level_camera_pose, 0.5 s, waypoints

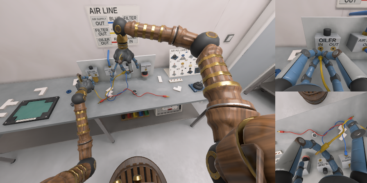R -88 400 574, 0 100 0, -65 0 76, 10, tips 0 -13 162, 116 0 177, 0 16 162, -116 0 177. L -442 527 657, -18 17 97, 67 -70 25, 11, tips 0 11 177, 13 1 178, 0 -19 178, -15 1 178. Base. Camera 670, 0 73 69, 100 0 0
R478600394500600500435500576010t500500500i500500500m500500500r500500500 L390632414482517597567430525011t500500500i500500500m500500500r500500500 B500500500

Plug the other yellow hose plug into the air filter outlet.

R478600393500600500436500576000t500516487m500474478 L390631415482516597567430524000t500483489i473499482m500527483r527499482
